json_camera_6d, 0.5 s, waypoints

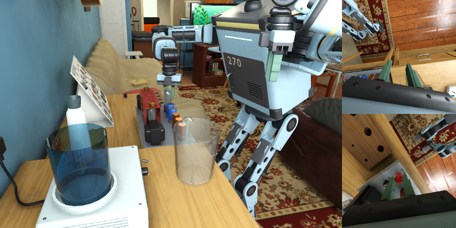R -10 -78 1161, -1 92 40, 99 7 -14, 21. L 282 -110 660, -1 92 40, -15 39 -91, 38. Base. Camera 496, 1 -92 -40
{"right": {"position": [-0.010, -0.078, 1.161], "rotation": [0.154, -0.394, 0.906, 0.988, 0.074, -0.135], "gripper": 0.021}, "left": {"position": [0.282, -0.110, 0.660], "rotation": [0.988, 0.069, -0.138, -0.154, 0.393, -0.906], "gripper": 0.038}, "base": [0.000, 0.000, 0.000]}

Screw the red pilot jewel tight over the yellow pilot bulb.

{"right": {"position": [-0.011, -0.072, 1.163], "rotation": [0.731, -0.266, 0.628, 0.682, 0.301, -0.667], "gripper": 0.015}, "left": {"position": [0.281, -0.109, 0.660], "rotation": [0.988, 0.069, -0.139, -0.155, 0.394, -0.906], "gripper": 0.038}, "base": [0.000, 0.000, 0.000]}
